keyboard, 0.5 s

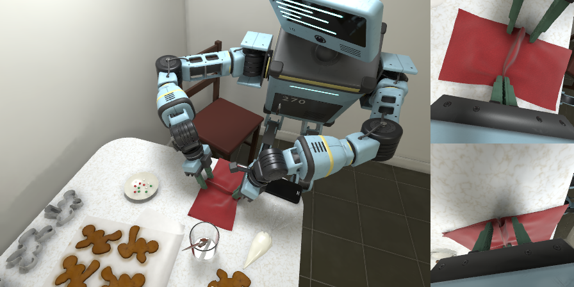R -4 706 524, 34 93 -16, 42 0 91, 41. L 97 705 469, -39 91 13, 32 0 95, 3. Camera 722, 2 70 71, 100 -4 0

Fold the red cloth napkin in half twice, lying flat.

R> a1 r8 s2 x12
